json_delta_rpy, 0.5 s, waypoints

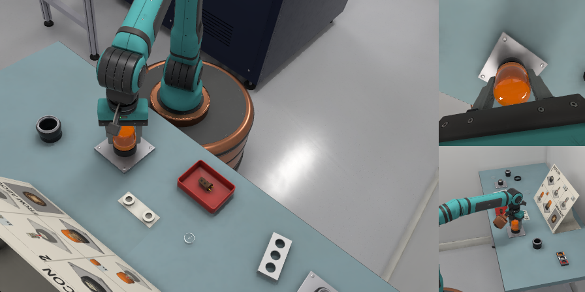R 554 354 48, 1 0 -100, 84 -54 1, 56. Camera 876 900 854, -49 -38 -78, -74 65 15

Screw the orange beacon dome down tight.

{"arm": {"position": {"x": 0.4, "y": -0.1, "z": -0.1}, "rotation": {"roll": -0.1, "pitch": 0.1, "yaw": 4.2}, "grip": 0.62}}
